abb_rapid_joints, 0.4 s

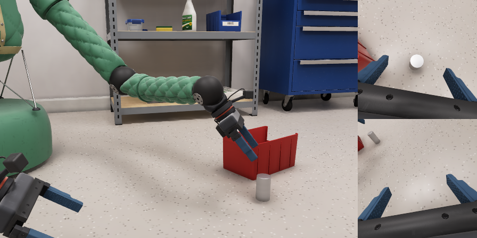R joints 9 7 8 90 52 -65 132, 816 -271 116, 61 57 -55, 61 -78 -13, 110. L joints 37 18 -35 71 6 -66 -134, 996 230 146, 60 17 -78, 27 -96 0, 110. Torso joints 154. Camera 1250 -625 426, -49 85 -21, 87 50 -1
T_ROB_R: MoveAbsJ [9.5,7.5,7.7,90.2,51.7,-64.9,132.0], vmax, fine, tool0;
T_ROB_R: g_MoveTo 110.0;
T_ROB_L: MoveAbsJ [36.9,17.8,-35.2,71.2,6.5,-65.8,-134.3], vmax, fine, tool0;
T_ROB_L: g_MoveTo 110.0;
Set_torso [153.7];

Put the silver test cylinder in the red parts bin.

T_ROB_R: MoveAbsJ [9.5,7.5,7.7,90.1,51.8,-64.9,131.9], vmax, fine, tool0;
T_ROB_L: MoveAbsJ [36.1,16.9,-35.8,67.1,6.0,-60.7,-134.3], vmax, fine, tool0;
Set_torso [154.6];
